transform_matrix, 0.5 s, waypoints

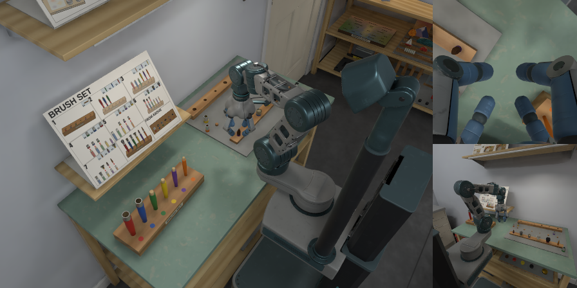R 413 -42 189, 0 1 -100, 17 99 1, 47, tips 0 -33 157, 32 0 157, 0 33 157, -33 0 157. Base. Camera -86 751 1184, 39 -52 -76, -80 -60 0
matrix: -0.986 0.169 0.004 0.413 0.169 0.985 0.011 -0.042 -0.002 0.011 -1.000 0.189; gripper: 0.047; thumb: 0.000 -0.033 0.157; index: 0.032 0.000 0.157; middle: 0.000 0.033 0.157; ring: -0.033 0.000 0.157
base: 0.000 0.000 0.000

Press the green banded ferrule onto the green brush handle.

matrix: -0.806 0.591 0.005 0.404 0.591 0.806 0.000 -0.244 -0.004 0.003 -1.000 0.171; index: 0.033 0.000 0.157; ring: -0.032 0.000 0.157
